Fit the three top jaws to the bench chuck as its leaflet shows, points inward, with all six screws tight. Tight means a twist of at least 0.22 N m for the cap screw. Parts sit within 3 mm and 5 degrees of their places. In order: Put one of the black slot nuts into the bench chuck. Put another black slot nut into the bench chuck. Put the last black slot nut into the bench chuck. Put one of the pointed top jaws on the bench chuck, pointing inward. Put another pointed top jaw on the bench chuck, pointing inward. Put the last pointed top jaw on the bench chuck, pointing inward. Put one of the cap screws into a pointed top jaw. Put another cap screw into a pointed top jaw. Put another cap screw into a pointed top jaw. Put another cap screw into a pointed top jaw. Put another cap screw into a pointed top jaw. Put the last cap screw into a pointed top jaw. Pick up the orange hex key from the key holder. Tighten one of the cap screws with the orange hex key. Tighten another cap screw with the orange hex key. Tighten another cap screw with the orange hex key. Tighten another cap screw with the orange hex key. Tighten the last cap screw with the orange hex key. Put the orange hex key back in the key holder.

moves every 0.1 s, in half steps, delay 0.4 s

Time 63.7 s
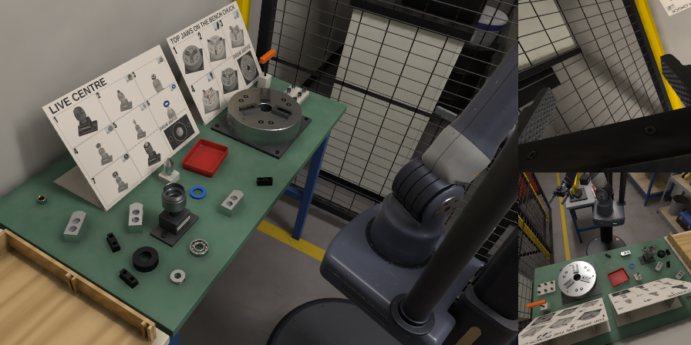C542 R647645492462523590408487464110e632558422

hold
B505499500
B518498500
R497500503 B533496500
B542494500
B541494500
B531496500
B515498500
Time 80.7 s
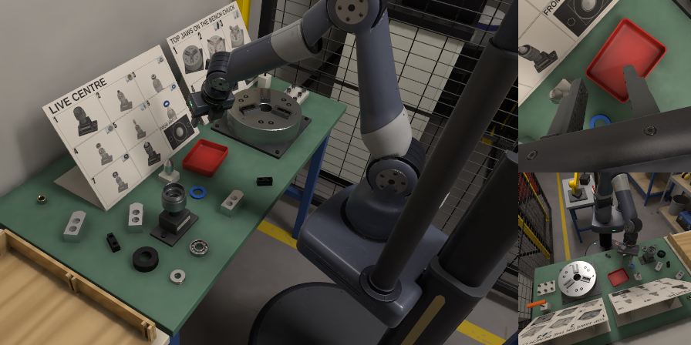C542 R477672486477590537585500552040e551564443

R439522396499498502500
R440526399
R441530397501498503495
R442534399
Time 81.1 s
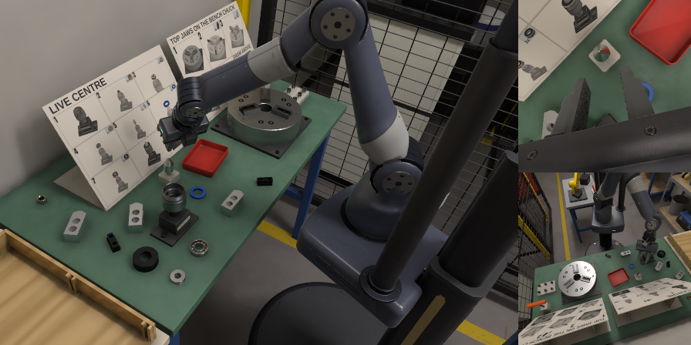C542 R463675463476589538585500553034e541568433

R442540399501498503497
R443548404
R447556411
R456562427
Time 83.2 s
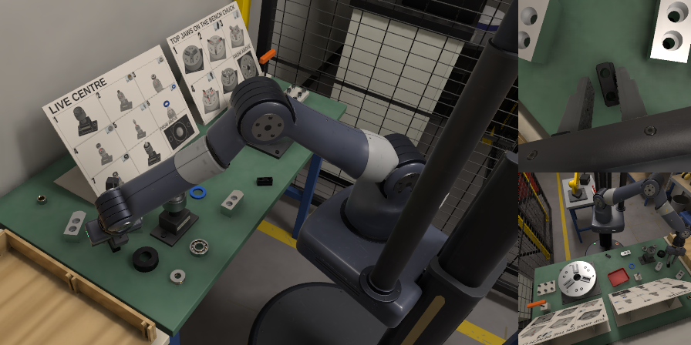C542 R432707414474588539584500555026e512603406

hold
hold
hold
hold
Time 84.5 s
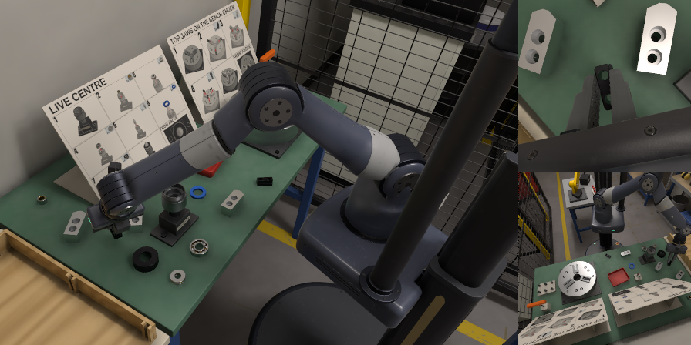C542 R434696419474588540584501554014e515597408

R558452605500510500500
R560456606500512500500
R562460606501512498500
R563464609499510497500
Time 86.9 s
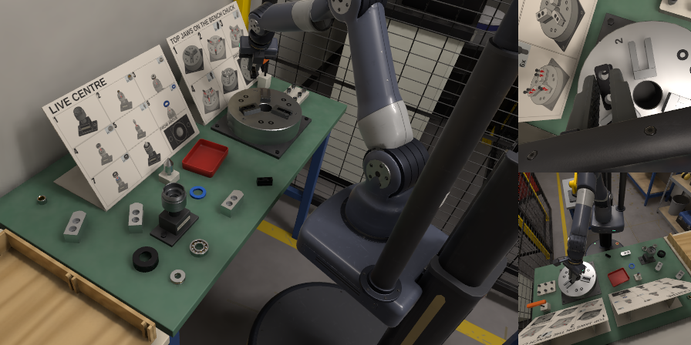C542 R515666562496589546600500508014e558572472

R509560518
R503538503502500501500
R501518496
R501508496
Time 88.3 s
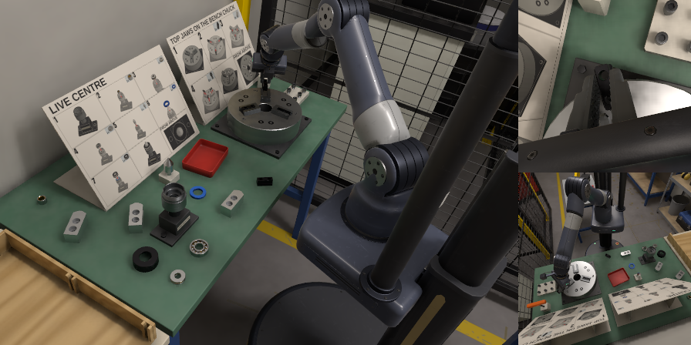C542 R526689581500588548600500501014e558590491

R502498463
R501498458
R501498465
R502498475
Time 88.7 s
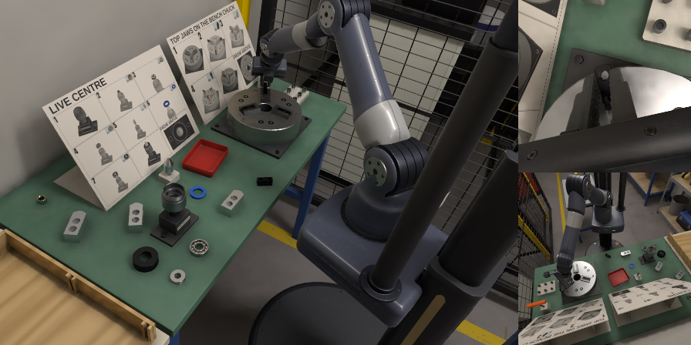C542 R526689577500588548600500501014e557588490

R501498485
R501498492
R501498496
hold
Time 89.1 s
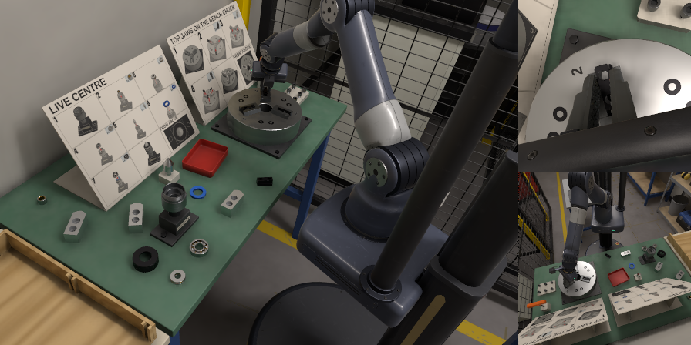C542 R526689569500588548600500501014e557584486

hold
R501498496500500500510
hold
R501498498
hold
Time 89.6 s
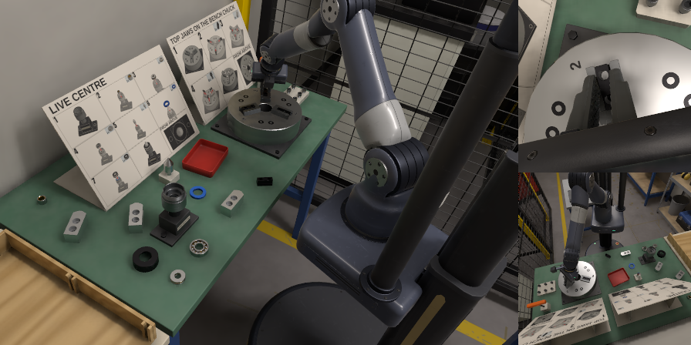C542 R526689568500588548600500501014e557583485

hold
hold
R501478496
R502456486496504505500
R502448450490518518500
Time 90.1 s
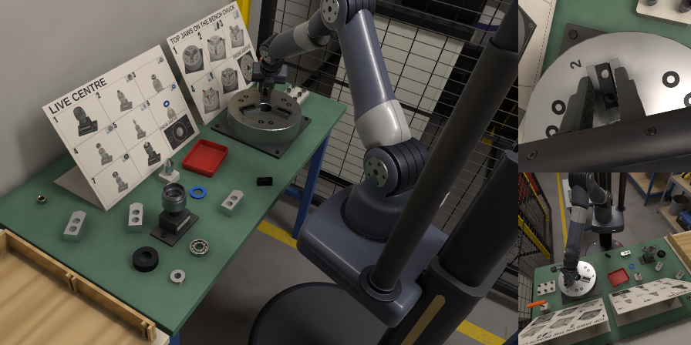C542 R526689568500588548600500501024e557583485

R503454413482532528500
R501470387476542536500
R502490372472548539500
R502504366469552538500
R501512368465552537500
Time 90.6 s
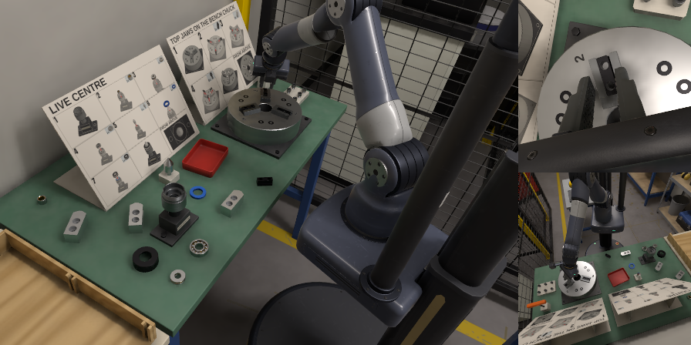C542 R526682563497589545600506495024e560577480

R500518370464550534500
R502524370460550531500
R503532368459550529500
R502536370458550524500
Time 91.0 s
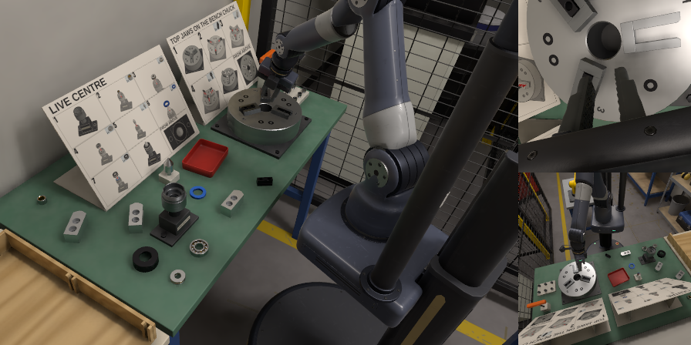C542 R526679536484594530586528458024e567566467

R501544374457548522500
R500552382458544520500
R502560404463536515500
R503560425472526510500
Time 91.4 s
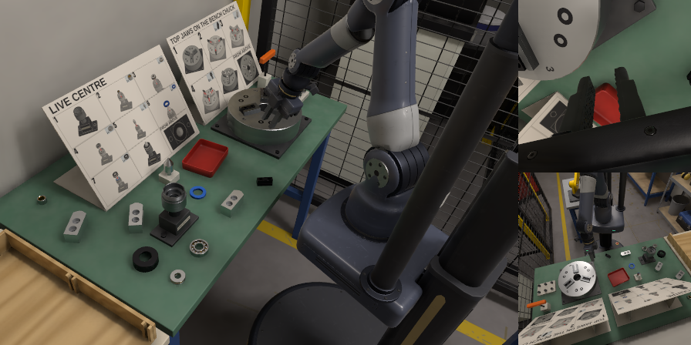C542 R526685508469594512556529422024e570561459

R502548454482516505500
R502532480492506504500
R502518494497502501500
R503508499
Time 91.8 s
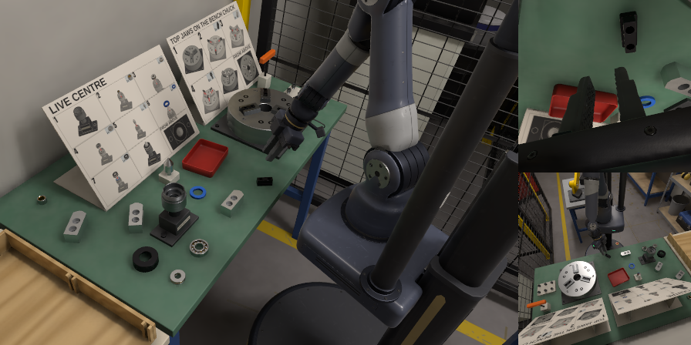C542 R526696483456590497524508403024e567564462

hold
hold
hold
R496510499
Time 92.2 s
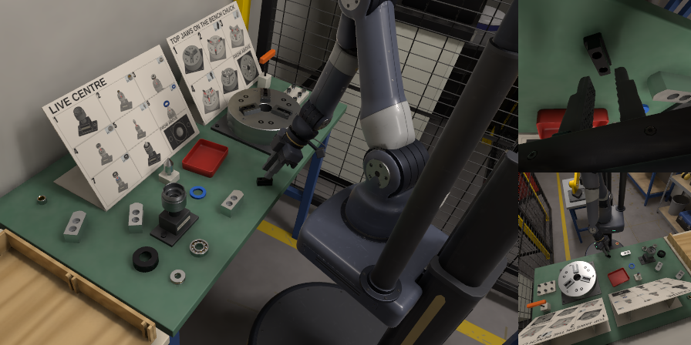C542 R526704477454588493516500401024e562569469

R492520499
R494520500
R496514499
R498508499
hold
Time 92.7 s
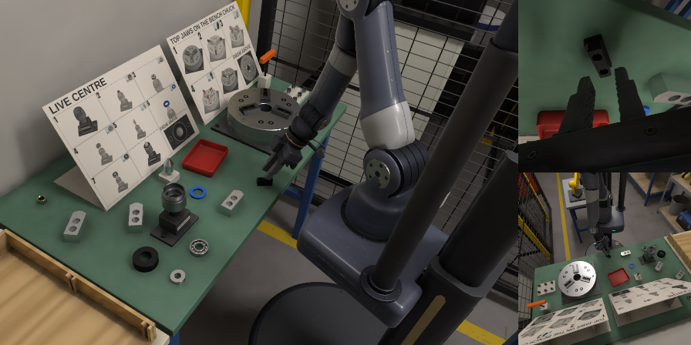C542 R526705477454588493516500401024e561570470

R500500500499500502500
R501500498499500502486
R503500499
hold
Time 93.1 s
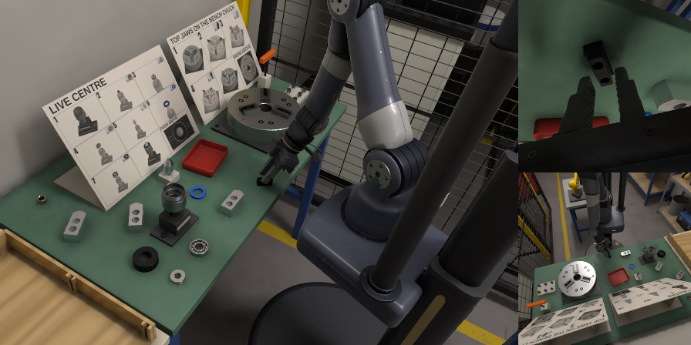C542 R525708477454588493516500401024e558573473

hold
hold
hold
R503476503
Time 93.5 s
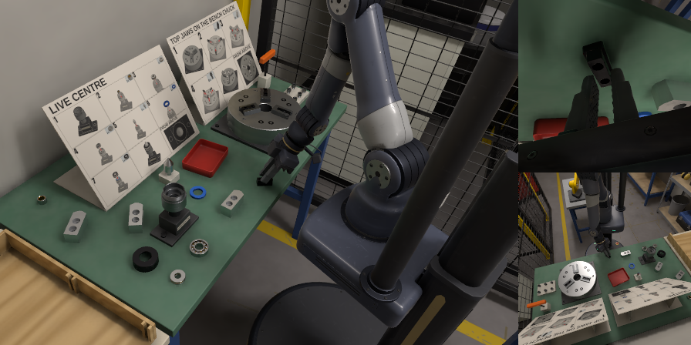C542 R525709477453588492516500401014e558574473

R506450513500504500500
R519432540501514498500
R531424567501522498500
R542428591501530498500
R548438606499536496500
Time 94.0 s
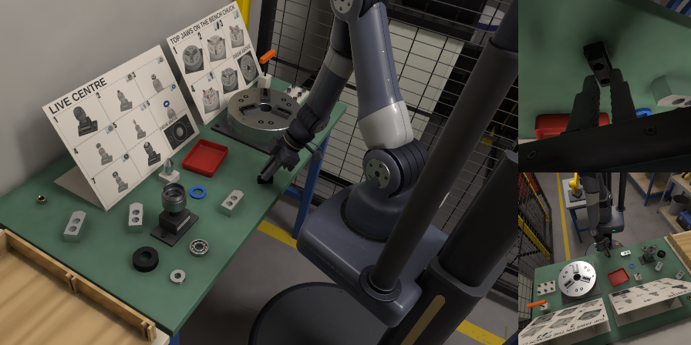C542 R525705478453588492516500401014e559572472

R551450613499538497500
R552462618500540500500
R555472621502542501500
R555482623502542501500
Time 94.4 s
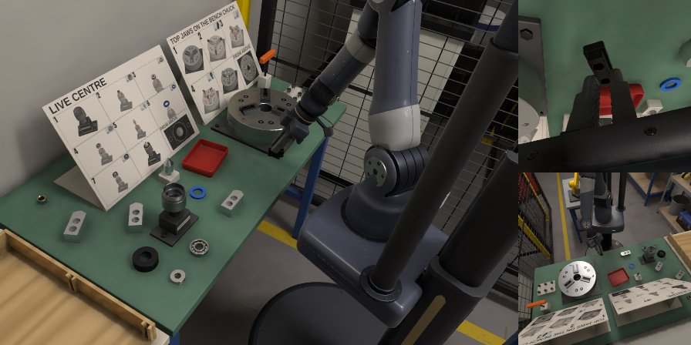C542 R532689494454589501497500400014e573562461

R549502608501536503500
R541522589503528503500
R523532552503518503500
R506530515
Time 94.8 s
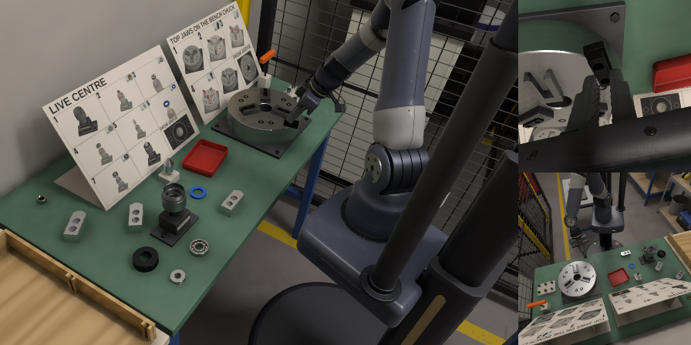C542 R544681520457589515467500406014e581561463

R500520500
R499510497
hold
R501500498
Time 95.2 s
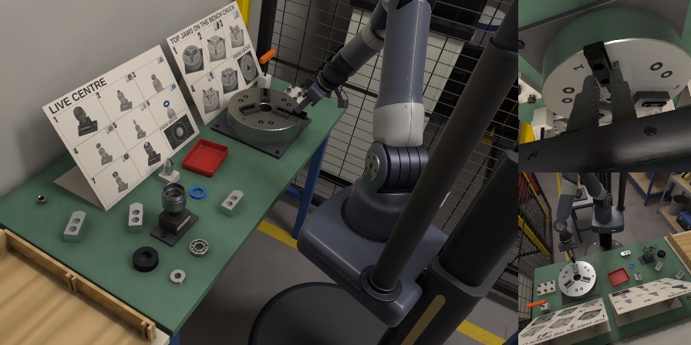C542 R551686536458588523451500413014e584566473

hold
hold
R496506501
R491510503
R488508505
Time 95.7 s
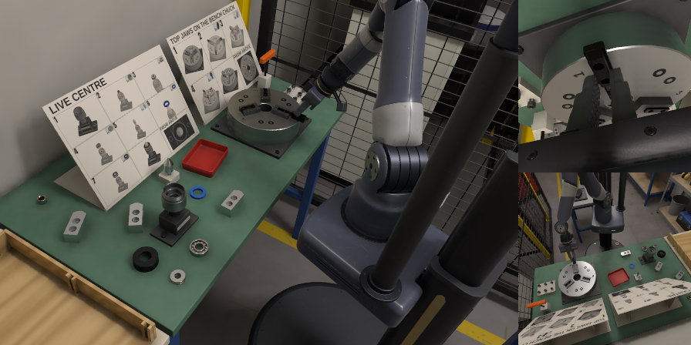C542 R551688536458588523451500413014e583567475

R487502506
R480500510
R474500515
R469500517
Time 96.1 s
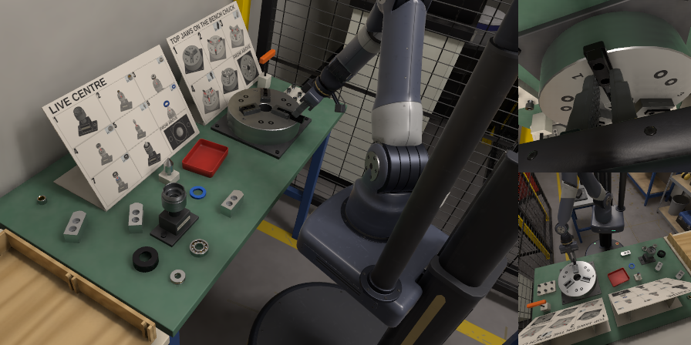C542 R550690536458588523451500413014e583568476

R467500519
R472500516
R480500510500500500500
R487500506
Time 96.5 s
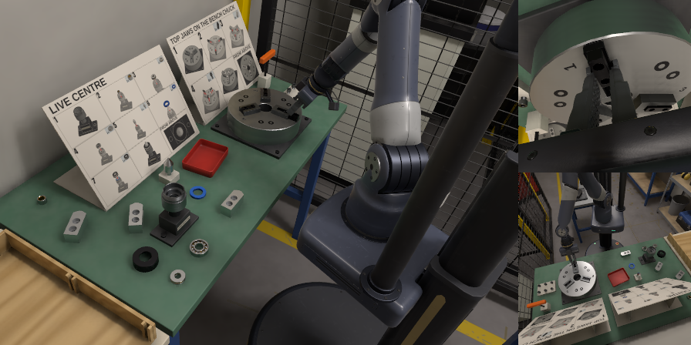C542 R545690539458588523451500413014e580570477

R492500504
hold
hold
R500498500
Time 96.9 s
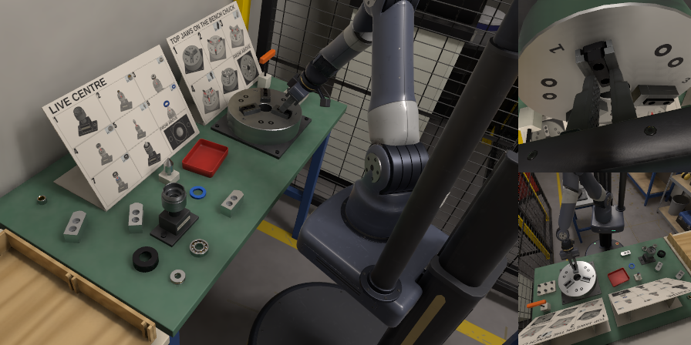C542 R540690542458588523451500413014e577571479

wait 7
R501500498500500500510
hold
hold
hold
hold
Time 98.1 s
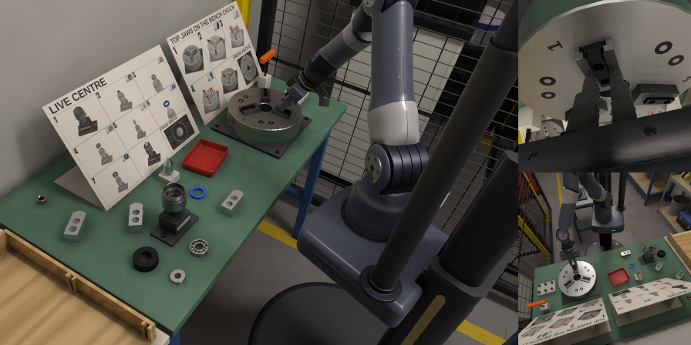C542 R539690542458588523451500413014e577572479

hold
R499476497501498498500
R492452493503490497503
R473438472510464489500
R457440450517438480500
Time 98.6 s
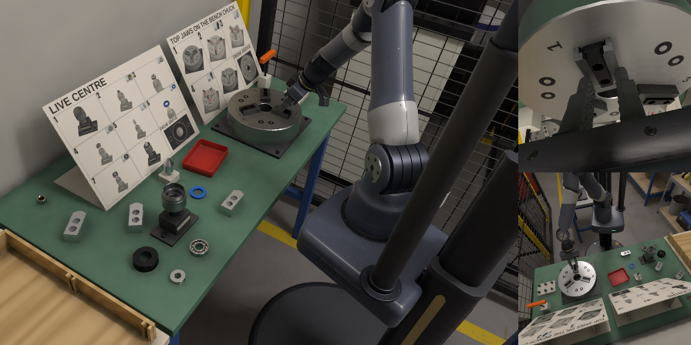C542 R539690542458588523451500413024e577572479

R446452438522422478500
R443468435522414478500
R442478433520410477500
R442484433519408481504
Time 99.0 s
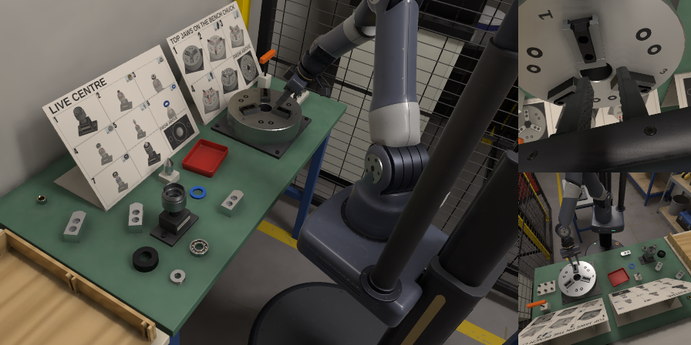C542 R535680538460590520469507405027e576567473

R442488433516410484500
R442492433515408486500
R444496433514408488500
R444498433511408491503
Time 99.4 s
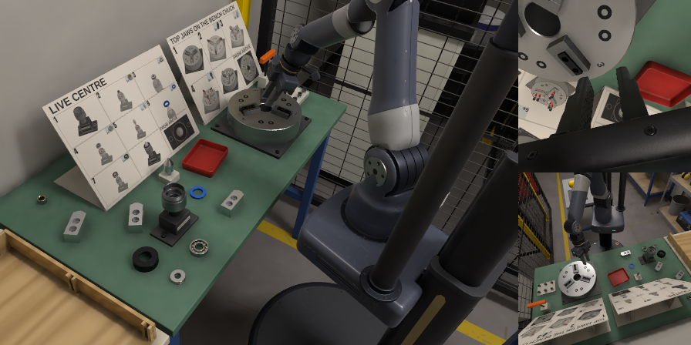C542 R522673524466594511535523409028e572563463

R442500433511406493500
R441502435509408497500
R442504433506406500500
R442504433504406501503
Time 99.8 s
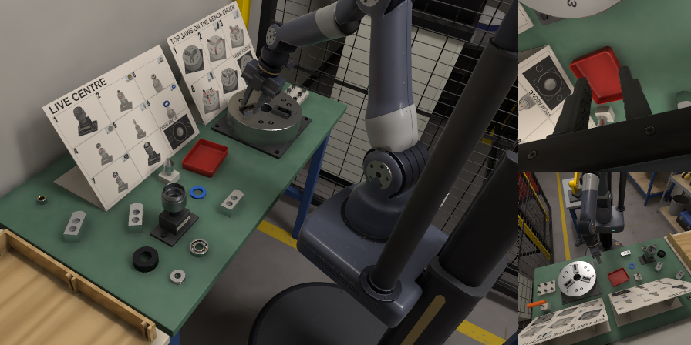C542 R510672509473596501587525458034e567562458

R443506431503406503500
R444506433503406505500
R444510433501404509500
R442512433498404512503
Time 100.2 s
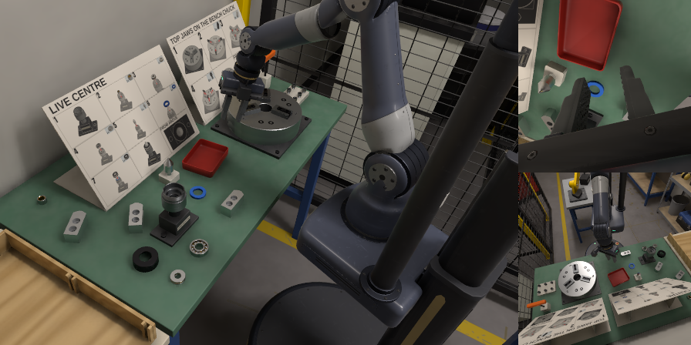C542 R496672494479597490593523528037e559564456

R444512433498406514500
R444514433496406518500
R444516433494410519500
R444518433491410520504
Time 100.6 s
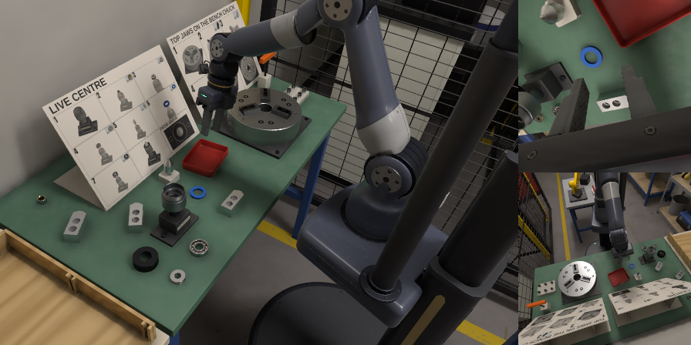C542 R483674479487597479551525583040e549568454

R443520435490408524500
R441522435489408528500
R442526433486410529500
R446530434486412531503
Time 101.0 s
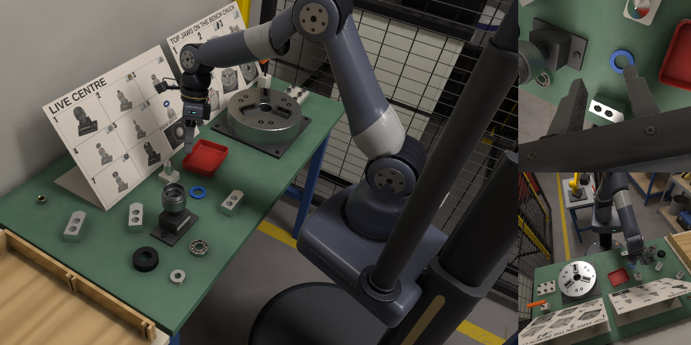C542 R470678465493595469482530594044e538574452

R444536433484412535500
R443544435484416535500
R450556442483426532500
R459564451484436530500
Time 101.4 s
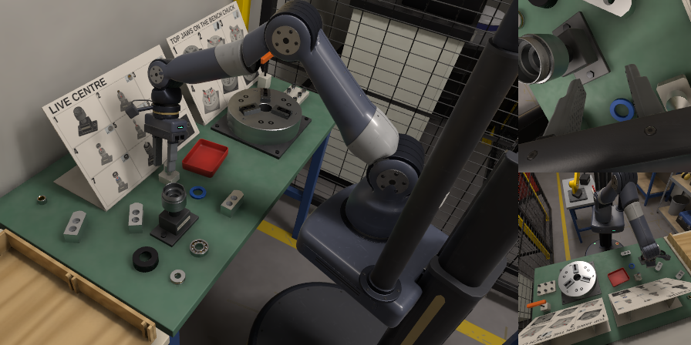C542 R457684450501591458421526556047e526585450

R478550472489462520500
R492532487495486509500
R499516497499496504500
R502506501
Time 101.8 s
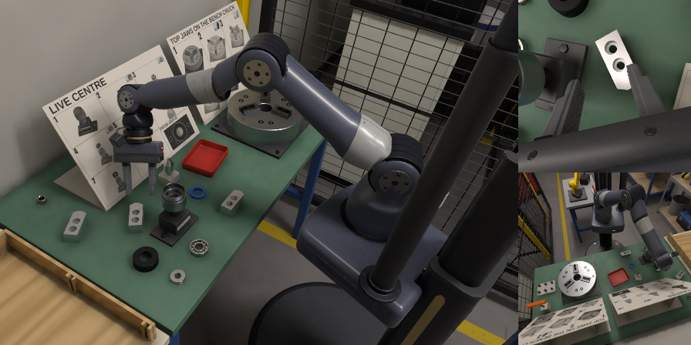C542 R445695436508586450400507496047e513601447

hold
hold
hold
hold
